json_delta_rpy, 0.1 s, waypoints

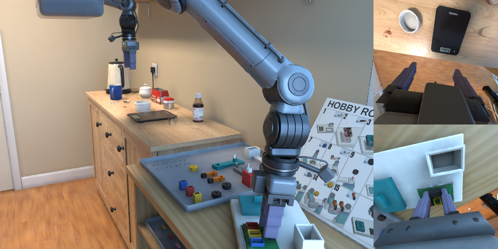R 278 -687 59, -8 4 -100, -44 -90 0, 31. L 319 473 283, 0 0 -100, 0 -100 0, 94. Base. Camera -132 -1178 441, 40 88 -26, 91 -42 0

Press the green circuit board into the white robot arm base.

{"right": {"position": {"x": -0.8, "y": 0.6, "z": -6.0}, "grip": 0.02}, "left": {"position": {"x": 0.1, "y": 0.1, "z": -0.6}}, "base": {"forward": -0.3, "left": -0.2, "turn_left": 0.0}}
